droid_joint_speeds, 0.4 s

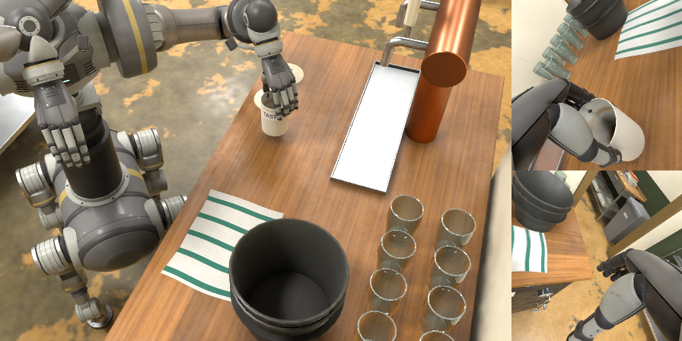R joints 146 26 -83 124 -88 96 -82, 475 4 1186, 0 0 -100, 100 0 0, 81, tips 13 -10 103, 18 89 104, 3 90 105, -11 90 102, -24 88 86. L joints -26 46 78 139 81 -88 5, 359 444 1011, 0 0 -100, -100 0 0, 65, tips 13 -2 105, 17 -83 106, 3 -77 105, -10 -76 102, -23 -85 87. Torso joints 186. Camera 1209 34 1869, -60 25 -76, 41 91 -1

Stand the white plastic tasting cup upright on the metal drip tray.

[0.00, 0.00, 0.00, 0.00, 0.00, 0.00, 0.00, 0.00, 0.000, 0.000, 0.000, 0.000, 0.000, 0.000, 0.000, 0.000, 0.000, 0.000, 0.000, 0.000, 0.000, 0.000, 0.000, 0.02, 0.11, -0.07, -0.18, -0.15, 0.05, 0.10, 0.37, 0.000, 0.000, 0.000, 0.000, 0.000, 0.000, 0.002, 0.001, 0.000, 0.000, 0.000, 0.000, -0.002, 0.005, 0.003, 0.000]
